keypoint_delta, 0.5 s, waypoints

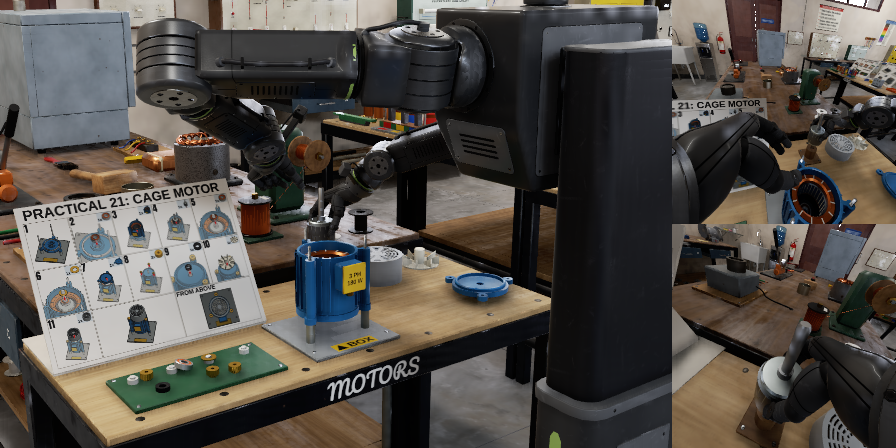R -33 510 1777, -36 90 -25, -56 0 83, 52, tips 11 7 104, 20 71 105, 5 72 105, -8 34 48, -18 35 43. L -80 347 1509, 55 70 45, 64 0 -77, 30, tips 13 -18 104, 20 -61 105, 5 -60 105, -8 -34 55, -18 -33 50. Base. Camera 1412, 0 27 96, 100 1 0

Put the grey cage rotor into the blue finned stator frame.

R503356482493499511508499486t506537491i499482498m501483496r500501499l500500500 L501499499503501496497501503t500500500i500500500m500500500r500500500l500500500 B500500500
